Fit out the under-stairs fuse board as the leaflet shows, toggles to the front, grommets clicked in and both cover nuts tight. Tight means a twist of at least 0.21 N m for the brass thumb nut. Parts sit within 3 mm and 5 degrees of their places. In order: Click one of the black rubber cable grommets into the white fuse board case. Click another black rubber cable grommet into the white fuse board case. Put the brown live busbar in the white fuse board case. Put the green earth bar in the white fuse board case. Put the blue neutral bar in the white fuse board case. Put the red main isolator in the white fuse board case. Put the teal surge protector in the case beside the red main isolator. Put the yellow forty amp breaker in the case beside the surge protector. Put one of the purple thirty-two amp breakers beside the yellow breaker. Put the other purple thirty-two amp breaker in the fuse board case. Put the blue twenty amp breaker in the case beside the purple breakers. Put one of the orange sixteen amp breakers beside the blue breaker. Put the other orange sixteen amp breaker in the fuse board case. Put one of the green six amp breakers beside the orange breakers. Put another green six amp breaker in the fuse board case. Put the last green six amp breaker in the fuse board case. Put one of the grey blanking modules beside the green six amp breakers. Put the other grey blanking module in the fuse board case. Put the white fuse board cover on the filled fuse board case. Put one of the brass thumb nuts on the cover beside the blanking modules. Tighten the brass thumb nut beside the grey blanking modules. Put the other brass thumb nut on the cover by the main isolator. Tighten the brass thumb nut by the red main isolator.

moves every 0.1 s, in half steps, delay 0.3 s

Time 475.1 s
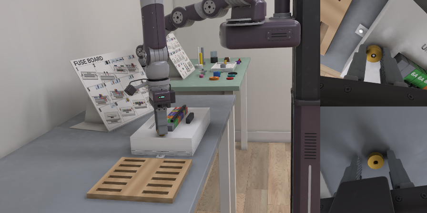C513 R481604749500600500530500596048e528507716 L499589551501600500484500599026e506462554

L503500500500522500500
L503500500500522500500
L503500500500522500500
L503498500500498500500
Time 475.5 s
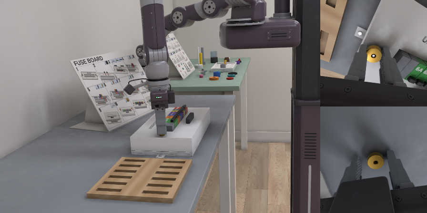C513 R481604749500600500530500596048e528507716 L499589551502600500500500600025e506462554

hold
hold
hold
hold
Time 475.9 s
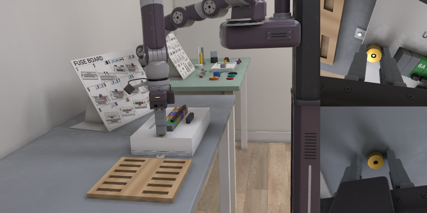C513 R481604749500600500530500596048e528507716 L499589551502600500505500600025e506462554

L503498500500498500515
hold
hold
L503500500
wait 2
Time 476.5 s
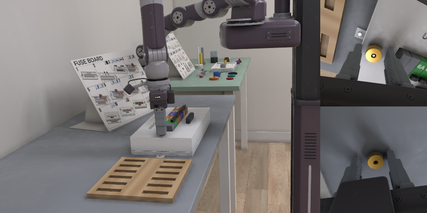C513 R481604749500600500530500596048e528507716 L499589551502600500504500600040e506462554

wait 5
R504498502500500500460
R504498505500500500460
R503498503500500500469
hold
hold
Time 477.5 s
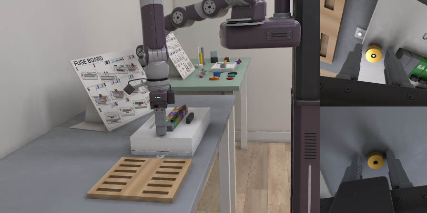C513 R481604749500600500530500596031e528508716 L499589551502600500504500600040e505462554

hold
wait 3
R505498496
hold
hold
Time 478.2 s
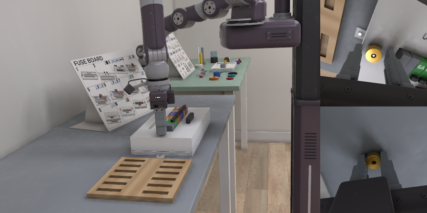C513 R481604749500600500530500596025e528509716 L499589551502600500504500600040e505462554

hold
R503494500 L502496499
R503490500 L502492499
R503482500 L503484500
R504474499 L503476500
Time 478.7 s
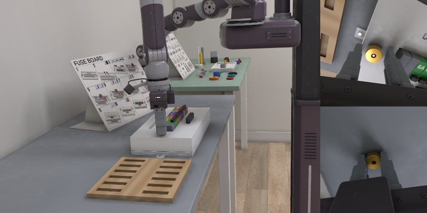C513 R481604749500600500530500596025e528508716 L499589551502600500504500600040e505462554

R507466496500498500500 L503470500498498501500
R513462494500496500500 L504466499498496501500
R525470486500490500500 L503464497500486500500
R537482478500484500500 L502466496500474500500
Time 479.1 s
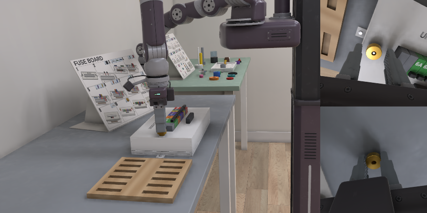C513 R481601749500600500530500596025e527503717 L499586551502600500504500600040e506459554

R543490473499482498500 L502474496500468500500
R544492472499482498500 L503480495500468500500
R546494470500480500500 L503486495500468500500
R546496470500480500500 L500488494500470500500
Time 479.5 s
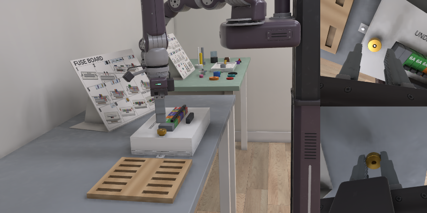C513 R485596747499600500523500597025e526489718 L499579550501600499494501600040e506452554

R544496472499480498500 L502488496500470500500
R543496473499482498500 L503488495498468501500
R546496473500482500500 L503488495500468503500
R547496472500480500500 L503488495501468502500
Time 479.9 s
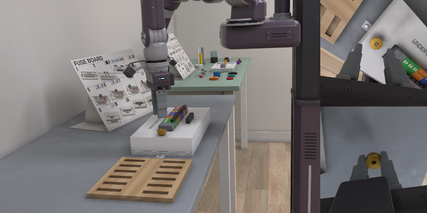C513 R496595740499600500507500600025e526478718 L499575549501600500469501595040e506448552

R547496472500480500500 L506488495500470500500
R545498469500480497500 L503490495500470500500
R542498469500480497500 L500490494500468500500
R539496469499480498500 L502490496500468500500
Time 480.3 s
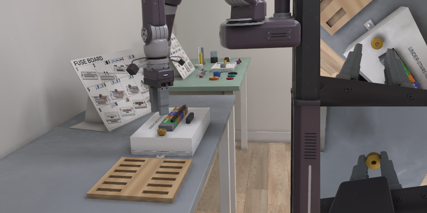C513 R504595735499600500495500600025e527473718 L499573548500600500450500586040e507446551

R532494469500482500500 L505490496500474500500
R527496471500484500500 L505492496500478500500
R525496470500484500500 L502492496500478500500
R523494466499482498500 L502490496500474500500
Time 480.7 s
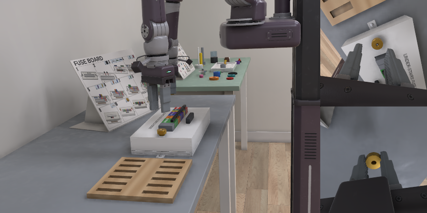C513 R513594727500600500478500598025e528469717 L499571547500600500430500571040e507444551

R520492459499478498500 L502488496502470499500
R519492454500478500500e499492472 L500488494502468499500e507492502
R517492453500478500500 L499488493502468499500
R517492450500478500500e517496450 L503490495502470499500e515494505
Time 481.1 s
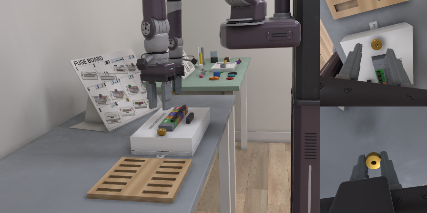C513 R517594722500600500468500595025e527467715 L499569546499600499420500559040e508443550

R510490448500478500500 L500486494500470500500
R512492444500478500500e509494450 L503488495502468499500e521496508
R508488448500478500500 L502486493502468499500
R510492451499480498500e503494458 L503492495502472499500e525500507
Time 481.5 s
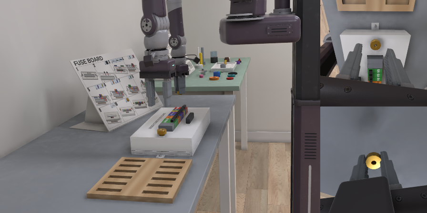C513 R520592711500600500451500587025e527465706 L498567544499600499407500537040e508440549

R504488454500480500500 L499488496502476499500
R510490451499480498500e507492454 L503492497503480497500e526502509
R506486449500478500500 L502490496503484497500e526498509
R509490450500478500500 L504498499503488497500e526506509
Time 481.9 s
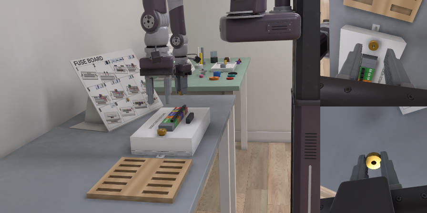C513 R521591700500600500438500579025e527463697 L498565543499600498401499516040e509438549

R507486454500480500500 L500494500504494499500e522502507
R507490454499480498500e514492456 Le518504505
R506492455499480498500 Le517506504
R507490454500478500500e514494456 Le517506504
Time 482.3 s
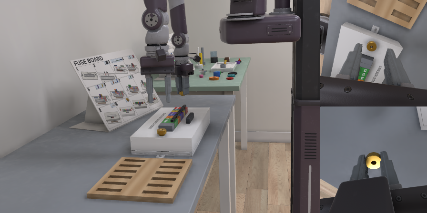C513 R522588690500600501428500569025e527461689 L499564543499600498400499505040e510437549

R506488452500478500500 Le517506504
R503488452500478500500 Le517506504
R499488450498478501500e521492455 Le517506504
R499490450498478501500e535496458 Le517506504
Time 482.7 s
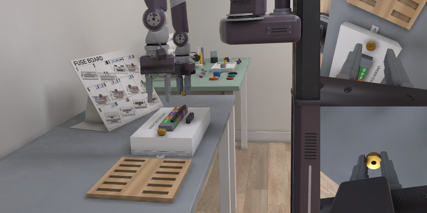C513 R523587680500600500418500557025e529460679 L499563543498600498400499504040e510437549

R500490452500478500500e537496460 Le517506504
R499488453500478500500 Le518506505
R497486452500478500500 Le517506504
R497486452500478500500 Le517506504
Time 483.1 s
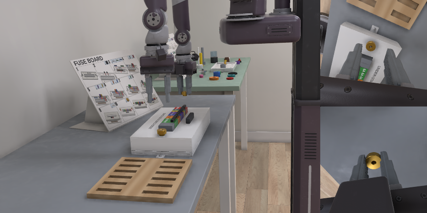C513 R523585669500600500410500543025e532458670 L499564543499600498400499504040e510437549

R499486453500478500500 Le518506505
R499486450498478501500 Le517506504
R500488449499478498500
R498488449499476498500
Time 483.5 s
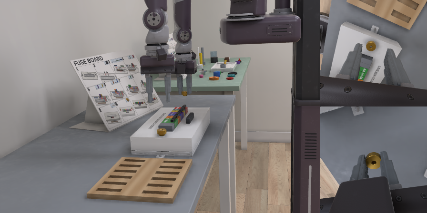C513 R523582658500600501403500526025e537456660 L499563542499600498400499504040e510437550

R496488450499476498500
R497488452498478501500
R497488454498480501500
R496492456498480501500 L503498500500498500500
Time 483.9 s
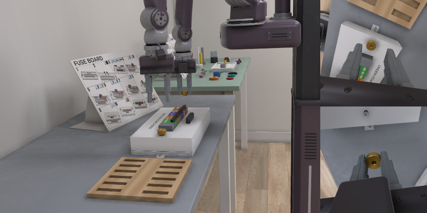C513 R522580647500600500400500509025e540455652 L499563542499600500400499504040e512438550

R498496459499482498500
R497496466499486498500e496502474 Le500502500
R497498476500490500500
R500500484498492501500
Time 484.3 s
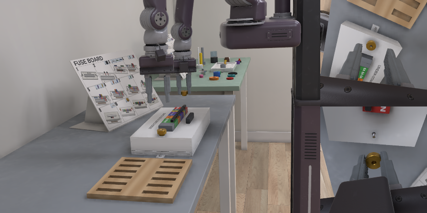C513 R521578637500600500400500494025e541455646 L499563542500600500400500504040e512438550

R499498490
R500498497
hold
hold
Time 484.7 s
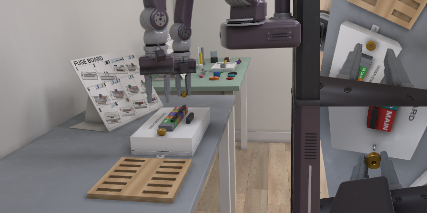C513 R520578632500600500401500487025e541455643 L498563542500600500400500504040e512438550

hold
hold
hold
R501498504
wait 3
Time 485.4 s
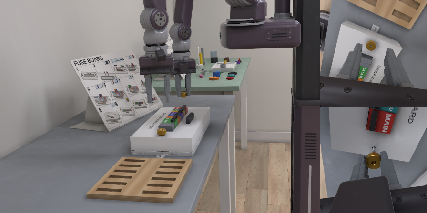C513 R520578631500600500401500487025e541455643 L499563542500600500400500504040e512438550

hold
R504504502
R503508503
R501510502
R501510502
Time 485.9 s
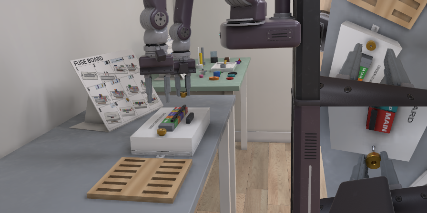C513 R520579632500600500401500487025e540455644 L499563542500600500400500504040e512438550

R503510503
R503508503
R501510502
R500510500
